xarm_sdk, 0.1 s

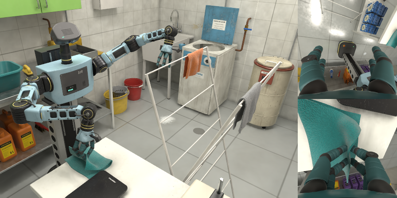R 533 -284 918, 3 -31 -95, 9 -95 31, 0, tips 19 -6 131, 19 10 132, -19 12 130, -19 -2 130. L 468 450 1155, 3 -33 -94, 22 -92 33, 112, tips 19 66 131, 19 -66 131, -19 -66 131, -19 66 131. Camera 1311 -775 1701, -54 69 -48, 78 63 2
right.set_servo_cartesian([533.1, -283.9, 918.2, 162.2, 0.0, 5.3])
right.set_gripper_position(3)
right.move_thumb(18.6, -6.2, 131.3)
right.move_index(18.6, 10.4, 131.7)
right.move_middle(-18.6, 11.9, 129.6)
right.move_ring(-18.6, -1.7, 129.9)
left.set_servo_cartesian([468.1, 449.9, 1154.7, 160.7, 2.8, 12.6])
left.set_gripper_position(850)
left.move_thumb(18.6, 66.1, 131.0)
left.move_index(18.6, -66.1, 131.0)
left.move_middle(-18.6, -66.1, 131.0)
left.move_ring(-18.6, 66.1, 131.0)

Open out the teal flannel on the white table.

right.set_servo_cartesian([533.0, -274.6, 927.1, 158.1, 0.3, 6.8])
right.move_thumb(18.4, 8.1, 123.8)
right.move_index(18.6, -11.4, 121.0)
right.move_middle(-18.6, -4.1, 122.1)
right.move_ring(-18.6, 14.5, 120.4)
left.set_servo_cartesian([468.0, 449.8, 1154.8, 160.7, 2.8, 12.6])
